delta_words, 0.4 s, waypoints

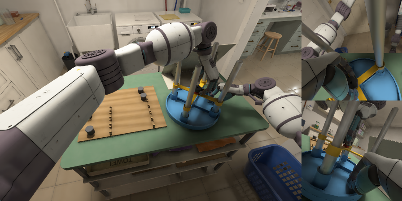R 359 580 567, -46 88 8, -76 -44 47, 0, tips 20 56 151, 30 65 155, 6 62 152. L 243 455 540, -21 97 13, -73 -25 63, 40, tips 21 -28 153, 30 -89 155, 6 -87 155. Base. Head 6 46. Camera 618, 0 72 70, 100 0 0

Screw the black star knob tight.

R down 12 tipnear 1t506529485i499475488m501491496 L left 1 down 3 away 3 tipaway 0 open 15t500508500i500491500m500490500 B500500500
